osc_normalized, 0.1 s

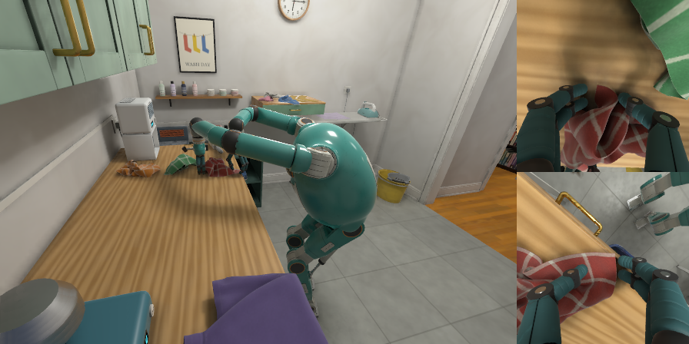R 439 -30 899, 0 0 -100, -90 44 0, 43, tips 0 -31 145, 12 29 146, -12 30 147. L 622 -2 900, 0 0 -100, 35 -94 1, 44, tips 0 31 145, 12 -30 146, -12 -30 147. Base. Camera 236 1059 1433, 7 -89 -44, -99 -10 3

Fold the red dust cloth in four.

[0.000, 0.000, -0.007, 0.000, 0.000, 0.000, 0.32, 0.000, 0.000, 0.000, 0.000, 0.000, 0.000, 0.000, 0.000, 0.000, 0.000, 0.000, -0.010, 0.000, 0.000, 0.000, 0.31, 0.000, 0.000, 0.000, 0.000, 0.000, 0.000, 0.000, 0.000, 0.000, 0.000, 0.000, 0.000]
